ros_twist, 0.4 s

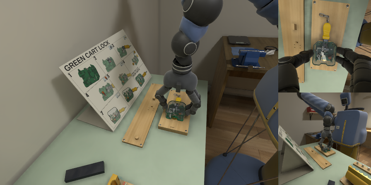R 506 97 50, 2 -4 -100, -100 1 -2, 65, tips 0 -44 174, 15 43 174, -15 43 173. Camera 487 543 475, 28 -74 -62, -95 -30 -8

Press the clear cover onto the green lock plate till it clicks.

twist: {linear: {x: 0.000, y: 0.000, z: 0.011}, angular: {x: 0.00, y: 0.00, z: 0.00}}
gripper: {position: 0.050}
thumb: {thumb_x: 0.000, thumb_y: 0.000, thumb_z: 0.000}
index: {index_x: 0.000, index_y: 0.000, index_z: 0.000}
middle: {middle_x: 0.000, middle_y: 0.000, middle_z: 0.000}
